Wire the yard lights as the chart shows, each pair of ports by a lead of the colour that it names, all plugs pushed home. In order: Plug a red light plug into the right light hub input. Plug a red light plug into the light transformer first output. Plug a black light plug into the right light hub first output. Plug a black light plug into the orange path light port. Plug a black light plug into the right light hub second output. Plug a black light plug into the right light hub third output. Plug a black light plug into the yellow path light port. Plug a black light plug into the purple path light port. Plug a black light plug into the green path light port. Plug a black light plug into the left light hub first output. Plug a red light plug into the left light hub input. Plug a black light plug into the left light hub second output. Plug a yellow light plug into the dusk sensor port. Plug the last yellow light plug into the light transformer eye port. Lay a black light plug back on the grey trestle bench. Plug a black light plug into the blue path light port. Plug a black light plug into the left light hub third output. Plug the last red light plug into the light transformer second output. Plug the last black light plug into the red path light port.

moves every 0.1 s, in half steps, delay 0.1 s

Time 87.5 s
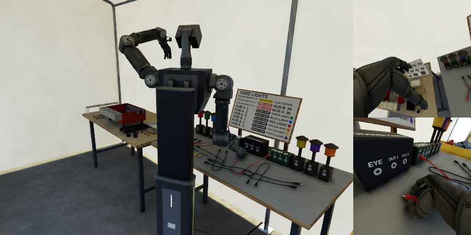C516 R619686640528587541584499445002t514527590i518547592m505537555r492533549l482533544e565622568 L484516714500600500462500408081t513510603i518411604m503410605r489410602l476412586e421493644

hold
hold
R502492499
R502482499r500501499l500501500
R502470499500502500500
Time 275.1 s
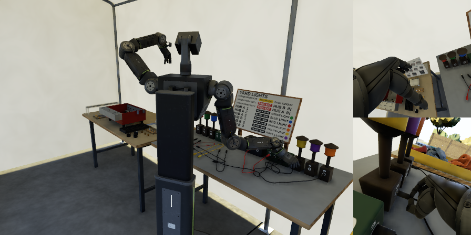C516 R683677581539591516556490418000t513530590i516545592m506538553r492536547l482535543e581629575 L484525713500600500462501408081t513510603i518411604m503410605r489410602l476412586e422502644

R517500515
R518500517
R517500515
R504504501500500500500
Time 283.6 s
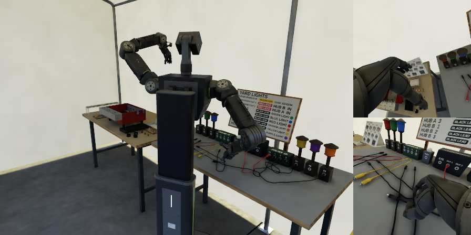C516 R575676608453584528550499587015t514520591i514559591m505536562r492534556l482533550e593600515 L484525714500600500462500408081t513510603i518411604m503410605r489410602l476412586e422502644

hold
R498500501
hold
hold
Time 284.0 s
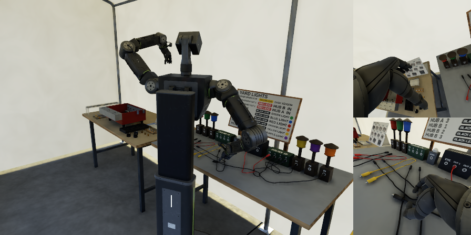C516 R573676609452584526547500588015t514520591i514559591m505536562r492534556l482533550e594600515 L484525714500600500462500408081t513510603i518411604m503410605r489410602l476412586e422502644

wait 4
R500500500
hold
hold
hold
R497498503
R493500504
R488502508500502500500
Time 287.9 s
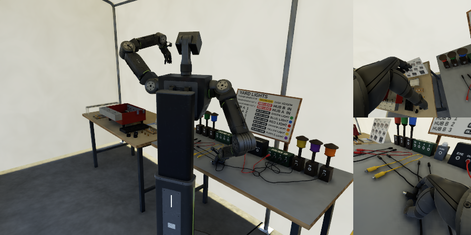C516 R564686614452584527549500587007t515526589i515554590m505536560r492534553l482533549e583610520 L484525714500600500462500408081t513510603i518411604m503410605r489410602l476412586e422502644

R503500503500510500500i499505502m500500502r500500502
R503502503t499494502l500500502
R503502501500504500500m500500501l500500502
hold
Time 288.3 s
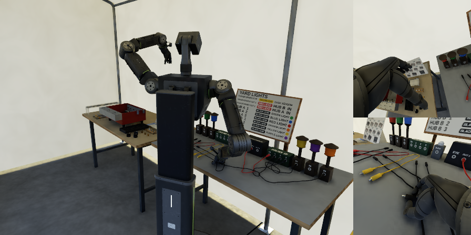C516 R564686615454584530554500584012t514522591i514557591m505536562r492533555l482533550e578611519 L484525714500600500462500408081t513510603i518411604m503410605r489410602l476412586e422502644

Rr500500501
hold
Rm500501501
Rr500501500
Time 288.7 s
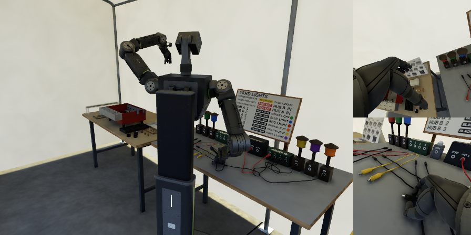C516 R564686615454584530555500584013t514521591i514557591m505536562r492533556l482533551e577611519 L484525714500600500462500408081t513510603i518411604m503410605r489410602l476412586e422502644

Rl500500499
Rm499500500
hold
hold
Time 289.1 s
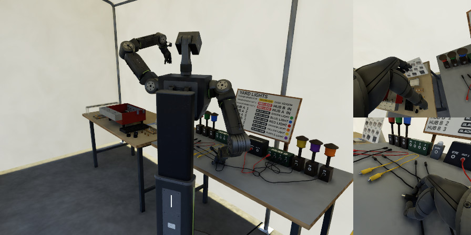C516 R564686615454584530555500584013t514521591i514557591m505537563r492534555l482533550e577611519 L484525714500600500462500408081t513510603i518411604m503410605r489410602l476412586e422502644

Ri500501501
hold
Ri500501500
hold
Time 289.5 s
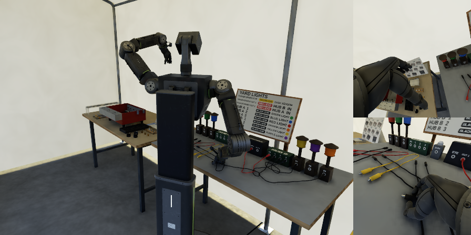C516 R564686615454584530555500584013t514521591i514557592m505537562r492534555l482533550e577611519 L484525714500600500462500408081t513510603i518411604m503410605r489410602l476412586e422502644

Rt501501500i500499500m501500500
Rt500505500i500495500
Rt500505500
Ri500495500
Ri501495500
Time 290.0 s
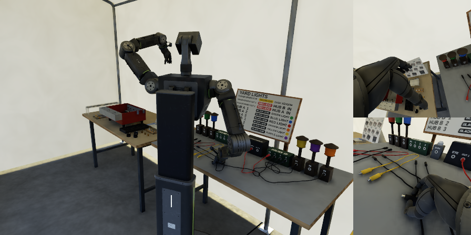C516 R564686615454584530555500584008t514525591i515554592m506537562r492534555l482533550e577611519 L484525714500600500462500408081t513510603i518411604m503410605r489410602l476412586e422502644

Ri501495500
Rt501502500i501495500
Rt500499499i500498499
Rt501504497i501495497m500500499r500500499l500500499
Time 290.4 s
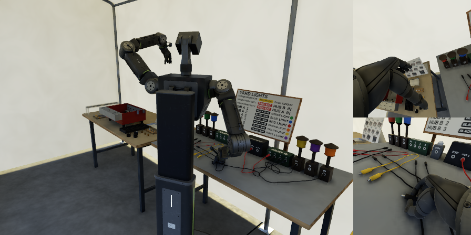C516 R564686615454584530555500584004t514526591i516549592m506537562r492534555l482533550e577611519 L484525714500600500462500408081t513510603i518411604m503410605r489410602l476412586e422502644

Rt501509496i502491495m500500497r500500497l500500498
R499502498t501512495i502489494
Rm500500497l501500498
Ri501489494m500500497r500500498l501500498
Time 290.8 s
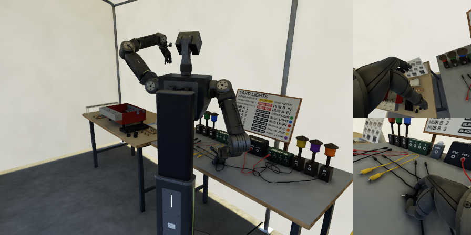C516 R564686615454584530554500584002t515527590i517547591m506537560r492534553l482533549e577611519 L484525714500600500462500408081t513510603i518411604m503410605r489410602l476412586e422502644

Rr500500498
Rm500500497r500500498l500500498
hold
Rt501512494m500500498r500500498l500500498
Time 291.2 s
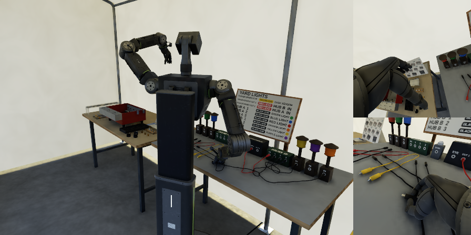C516 R564686615454584530554500584002t514527590i515547592m506537556r492534551l483533546e577611519 L484525714500600500462500408081t513510603i518411604m503410605r489410602l476412586e422502644

Rm500500498r500500498
hold
hold
Rm500501499r500501498l500501499
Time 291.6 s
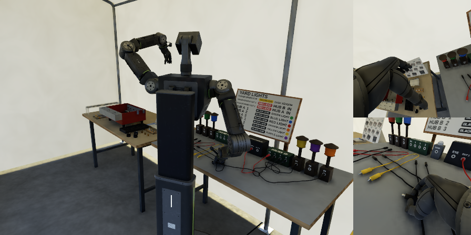C516 R564686615454584530554500584002t514527590i515547592m506537554r492534549l483533545e577611519 L484525714500600500462500408081t513510603i518411604m503410605r489410602l476412586e422502644

R500500500
R496496499
R490492501
R480490504501498502500t501509496i502490495r499501499l500501499
R471492509503492501500t501506498i501493497m500500499
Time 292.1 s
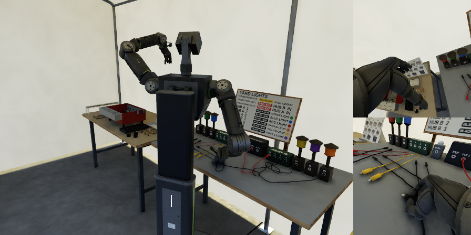C516 R563686615454584530554500584002t514527590i515547592m506538553r492535548l482534544e576611519 L484525714500600500462500408081t513510603i518411604m503410605r489410602l476412586e422502644

R464498511502484499500i501494497
R459502515502478499500r500501500
R457502516500476500500
R455500516500480500500
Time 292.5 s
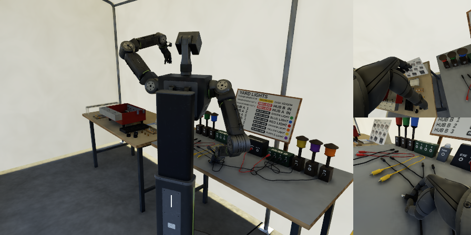C516 R558685617452584527548499588003t514527591i515547592m506538552r491536547l482535543e577612521 L484525714500600500462500408081t513510603i518411604m503410605r489410602l476412586e422502644

R459500515500486500500t501507497i502493496
R464502511
R473504507
R482504502t501508497i500492496
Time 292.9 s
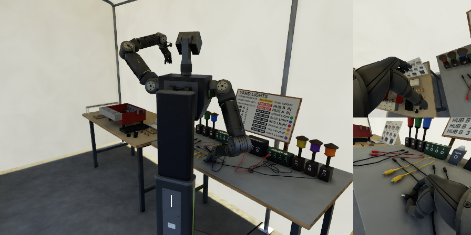C516 R550686620450584522539499592003t514527591i517547592m506538552r492536547l482535543e579615524 L484525714500600500462500408081t513510603i518411604m503410605r489410602l476412586e422502644

R490502501
hold
Rt501508496
Rt501509496
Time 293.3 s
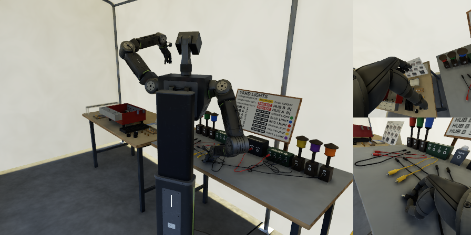C516 R548686620450583522539499592003t514527591i515547592m506538552r492536547l482535543e577615525 L484525714500600500462500408081t513510603i518411604m503410605r489410602l476412586e422502644

Ri502491495
hold
hold
R499500498t501506498i501494497
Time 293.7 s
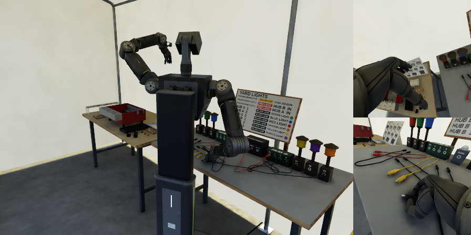C516 R548686620450583522539499592003t514527591i516547592m506538552r492536547l482535543e577615525 L484525714500600500462500408081t513510603i518411604m503410605r489410602l476412586e422502644

Rt500501499i499498499
Rt500499500i499501500
Rt500498500i499502500
Rt500498500i500502500
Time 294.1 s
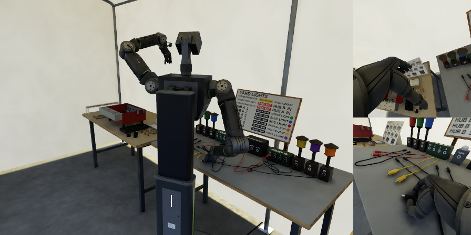C516 R548686620450583522539499592004t514526591i516547592m506538552r492536547l482535543e577615525 L484525714500600500462500408081t513510603i518411604m503410605r489410602l476412586e422502644

Rt500497500i500503500
Rt500496500i499507500m500499502r500500501l500499501
Rt500498500i499506500m500499505r500500503l501498502
Rt500501500m500500506r500499504l500499504
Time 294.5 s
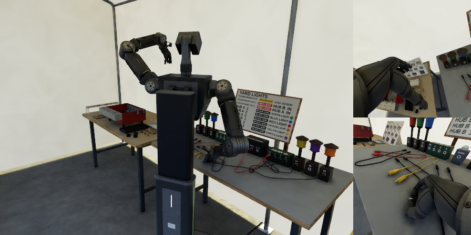C516 R548686620450583522539499592009t514523591i516552592m506537553r492536547l482535543e577615525 L484525714500600500462500408081t513510603i518411604m503410605r489410602l476412586e422502644

Ri499500499m500500506r500498506l500499503
Rm500500505
R499502498r500500504l500500503
Rr500500503
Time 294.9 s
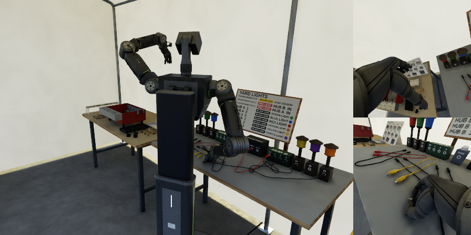C516 R548686620450584522539499592010t514523591i514555592m506537560r492534552l482533547e577615525 L484525714500600500462500408081t513510603i518411604m503410605r489410602l476412586e422502644

Rt500501499m499500501r500500504
R499502498t500504499i500496500r500499504l500500502
Rt500500499i500495500m500500501r500499502
Rt500499500
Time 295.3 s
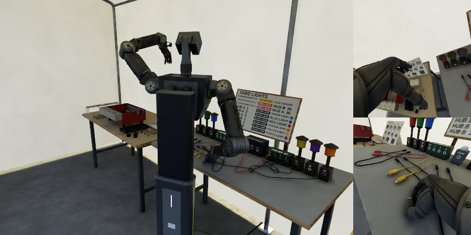C516 R548686620450584522539499592008t514524590i515553592m505537562r492534555l482533550e577615525 L484525714500600500462500408081t513510603i518411604m503410605r489410602l476412586e422502644

Rt500499500i501495500
R497500499i500495500
Ri500495500
Ri501495499
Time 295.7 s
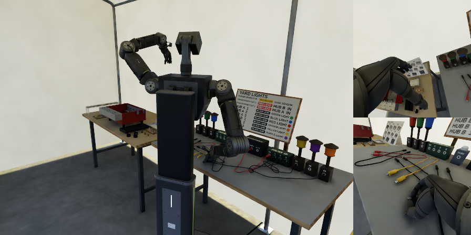C516 R548686620450584522539499592006t514524590i515547592m506537562r492534555l482533550e577615525 L484525714500600500462500408081t513510603i518411604m503410605r489410602l476412586e422502644

Rt500503499i500498498
Rt501507497i501495496m500500498r500500499l501500498
Rt501509497i501494496m500500497r500500498
R500502500i502493496r500500498
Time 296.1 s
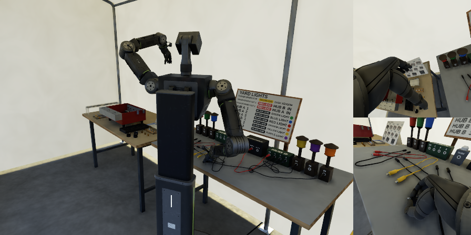C516 R548686620450584522539499592003t514525590i516545591m506537562r492534555l482533550e576615525 L484525714500600500462500408081t513510603i518411604m503410605r489410602l476412586e422502644

Rm500500497r500500498l500500498
Ri500495498m500500497r500500498
Ri499495498r500500498l500500498
R501502497t501507497i499493497m500500497r500500498l501500498
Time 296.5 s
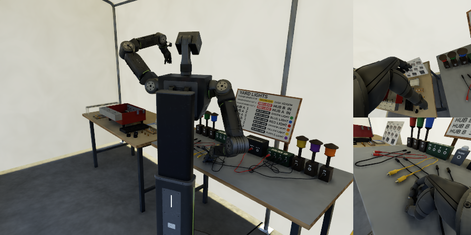C516 R547686620450583522539499592000t515527589i517544591m506537557r492534552l482533547e576615525 L484525714500600500462500408081t513510603i518411604m503410605r489410602l476412586e422502644

Rt501508497i501492496r500500498
Rt501509496i501491494m500500498r500500498l500500498
Rt501509497i500491494m500500498r500501498
Rt501509497i501489493l500500498
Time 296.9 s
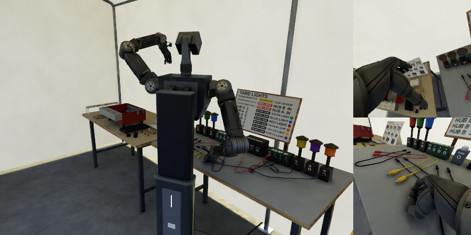C516 R548686620450583522539499592000t515529588i517544592m506537555r492533549l482533545e577615525 L484525714500600500462500408081t513510603i518411604m503410605r489410602l476412586e422502644

R501502497m500501498l500501499
hold
R501502497t501508498r499501499l500501499
hold
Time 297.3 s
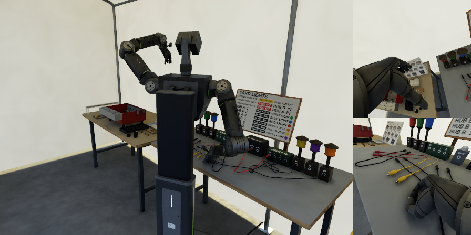C516 R548686620450583522539499592000t515529588i516544592m506538553r492534548l482534544e577615525 L484525714500600500462500408081t513510603i518411604m503410605r489410602l476412586e422502644

R498498494
R495496491
R491496486500498500500
R488496481500496500500t500506498i502491493r500501499l500501500
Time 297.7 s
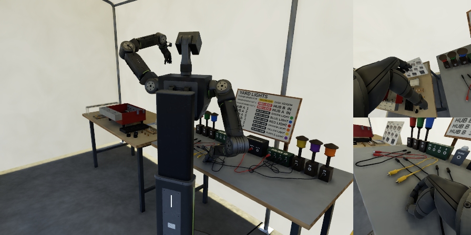C516 R547686620450584522539499592000t515530589i516543592m506538552r491535547l482535543e576615524 L484525714500600500462500408081t513510603i518411604m503410605r489410602l476412586e422502644

R489498472500492500500t500503500i501494496
R493500464500488500500t500502499i501495496
R498502461500484500500
R502502460500484500500t500503499i501496497
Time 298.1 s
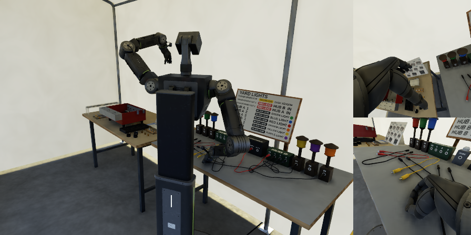C516 R545685615449584519534499594000t515529590i516542591m506538552r491536547l481535543e580612522 L484525714500600500462500408081t513510603i518411604m503410605r489410602l476412586e422502644

R506500465500484500500
R507500470498486501500t500505498i501495496
R507500477500488500500t500506498i501494496
R505502484500492500500t501504498i501496497
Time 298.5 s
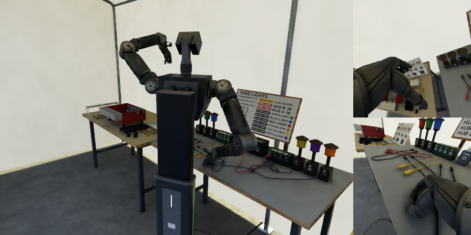C516 R546685609448584514526500597000t515529590i516542591m506538552r491536547l481536543e587609521 L484525714500600500462500408081t513510603i518411604m503410605r489410602l476412586e422502644

R503502491500494500500t500501500i500499500
Rt500499500i499501500
R501500497t500498500i500502500
Rt500497500i499503500
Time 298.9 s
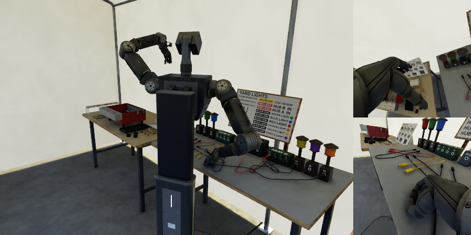C516 R547686607447584513522499597000t515528590i516542592m506538552r491536547l481536543e589609522 L484525714500600500462500408081t513510603i518411604m503410605r489410602l476412586e422502644

Rt500497500i499503500
R499500498t500493501i499509500m500499502r500500501l500500501
Rt499490500i498514500m500499506r500498505l501498504
Rt499493500m500498506r500499504l500498504
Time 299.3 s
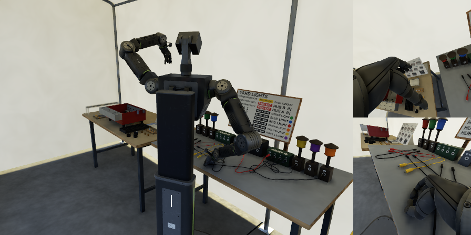C516 R547686607447584512522500598005t515524590i516547591m506537553r491536547l481536543e590609522 L484525714500600500462500408081t513510603i518411604m503410605r489410602l476412586e422502644

Rt499499500m500499506r500499506l501498507
Rt500502500m500500504r500499505l500500505
Rm500501503r500499506l500500502
hold
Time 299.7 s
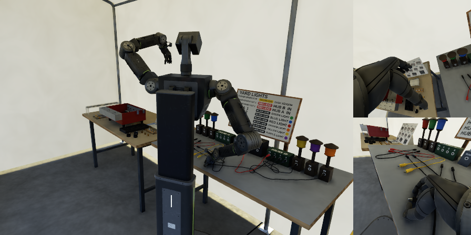C516 R547685607447584512522500598015t514519591i514559592m506536561r491534554l482533550e590609522 L484525714500600500462500408081t513510603i518411604m503410605r489410602l476412586e422502644

Rr500500504l501499500
hold
hold
hold
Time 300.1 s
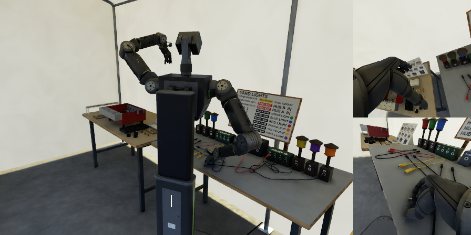C516 R547685607447584512522499598015t514520590i514559592m506537562r491533556l482533550e590609522 L484525714500600500462500408081t513510603i518411604m503410605r489410602l476412586e422502644

hold
Rr501500501
hold
hold
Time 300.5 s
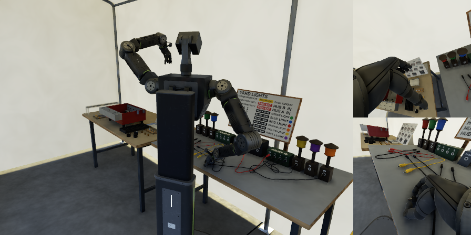C516 R547685607447584512522499598015t514520590i514559592m506537562r492533557l483532550e590609522 L484525714500600500462500408081t513510603i518411604m503410605r489410602l476412586e422502644

Rr500501500
hold
hold
R501500497
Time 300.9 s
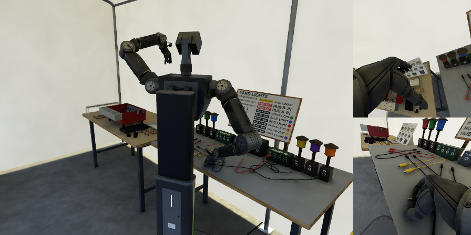C516 R547685607447584512522499598015t514520590i514559592m506537562r492534556l483532550e590609522 L484525714500600500462500408081t513510603i518411604m503410605r489410602l476412586e422502644

R503498497
R507498496r499499501
R510496497501500502500r499499500
R513494496
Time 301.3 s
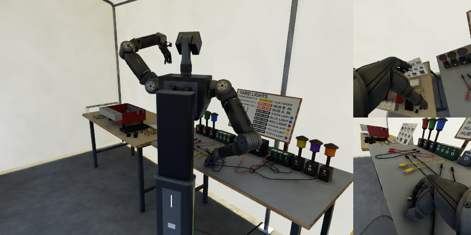C516 R547685607447584512522500598015t514520590i514559592m506537562r492534556l483532550e590608522 L484525714500600500462500408081t513510603i518411604m503410605r489410602l476412586e422502644

R513494496
R513494496
R510496497
hold
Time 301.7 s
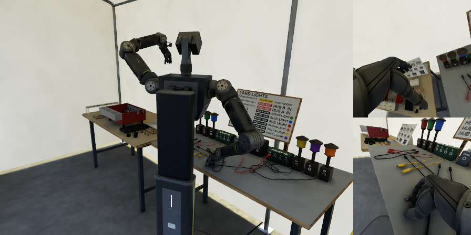C516 R549684606447584512522500598015t514520590i514559592m506537562r491533556l482532550e593607521 L484525714500600500462500408081t513510603i518411604m503410605r489410602l476412586e422502644

hold
hold
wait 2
R504498499500496500500
R506498498500492500500
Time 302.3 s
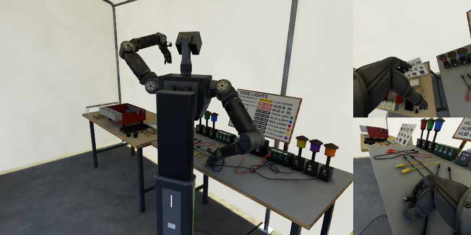C516 R550684606447584512522500598015t514520590i514559592m506537562r491533556l482532550e594607522 L484525714500600500462500408081t513510603i518411604m503410605r489410602l476412586e422502644

R506498500501486497500
R506502498501480497500
R506504498501478497500
R505506496499478498500
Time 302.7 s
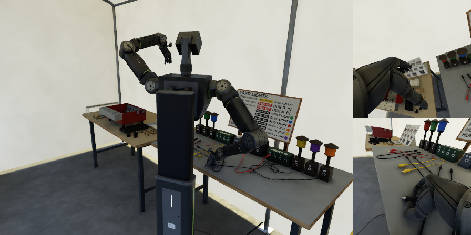C516 R551684606447584509515499599015t514520590i514559592m506537562r491533556l482532550e599606525 L484525714500600500462500408081t513510603i518411604m503410605r489410602l476412586e422502644

R504508499499482498500
R502508499500486500500
hold
hold
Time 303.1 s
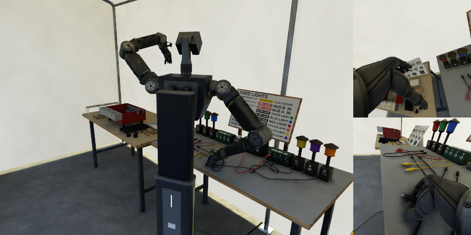C516 R552685606447585503504499600015t514520590i514559592m506537562r491533556l482532550e606606531 L484525714500600500462500408081t513510603i518411604m503410605r489410602l476412586e422502644

R499500498
hold
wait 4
R499502498
hold
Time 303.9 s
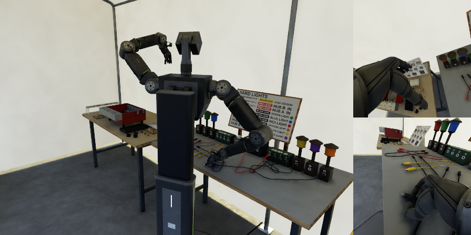C516 R552686606447585502502499600015t514520590i514559592m506537562r491533556l482532550e608605532 L484525714500600500462500408081t513510603i518411604m503410605r489410602l476412586e422502644

R499502498
R499502498
Rt500505500i500495500
hold
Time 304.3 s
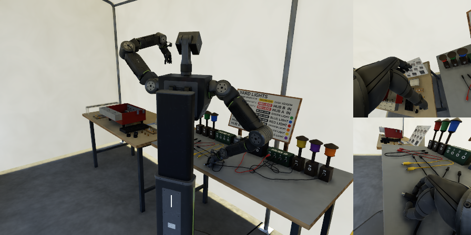C516 R552686606447585502502499600015t514520590i514559592m506537562r491533556l482532550e608606532 L484525714500600500462500408081t513510603i518411604m503410605r489410602l476412586e422502644

Ri500495500
Ri501495500
Rt500501500i500495500
Rt500502500i500495500
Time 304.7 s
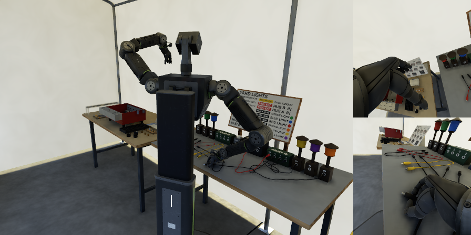C516 R552686606447585502502499600007t514525590i515553592m506537562r491533556l482532550e607606532 L484525714500600500462500408081t513510603i518411604m503410605r489410602l476412586e422502644

Rt501503500i501495500
Ri501495500
Rt500501499i500498499
R499502498t500506497i501493496m500500499r500501498l500501499
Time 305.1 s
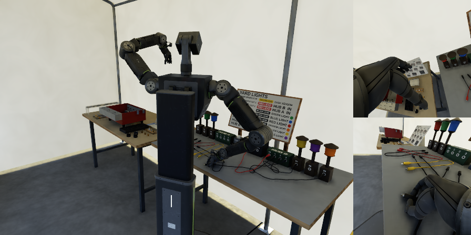C516 R552686606447585502502499600003t515526591i515548593m506537562r491533556l482532550e607606532 L484525714500600500462500408081t513510603i518411604m503410605r489410602l476412586e422502644

Rt501511495i502489494m500500497r500500497l500500498
Rt501512495i502489494
Ri502489494m500500497r500500498l501500498
Rm500500497r500500498l501501498
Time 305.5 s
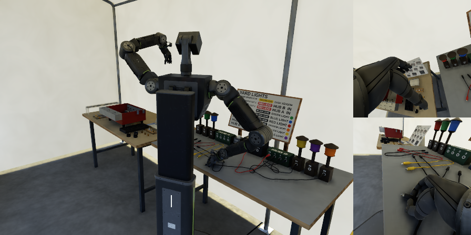C516 R552686606447585502502499600002t514527590i516547592m506537559r491534554l482533549e607606532 L484525714500600500462500408081t513510603i518411604m503410605r489410602l476412586e422502644

Rr500500498
Rt502512494m500500497r500500498l500500498
hold
Rm500500498r500500498l500500498
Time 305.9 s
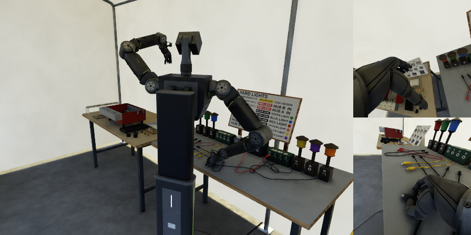C516 R552686606447585502502499600002t514527591i517547592m506537556r492534551l483533546e607606532 L484525714500600500462500408081t513510603i518411604m503410605r489410602l476412586e422502644

hold
Rm500501498r500501498l500501498
R500502500
hold
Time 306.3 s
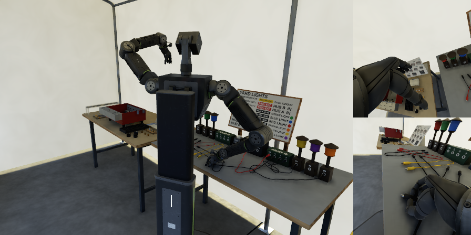C516 R552686606447585502502499600002t514527590i517547592m506537553r492534549l482534544e607606532 L484525714500600500462500408081t513510603i518411604m503410605r489410602l476412586e422502644

Rr500501499l500501499
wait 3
Rr500501499
hold
hold
Re486504488
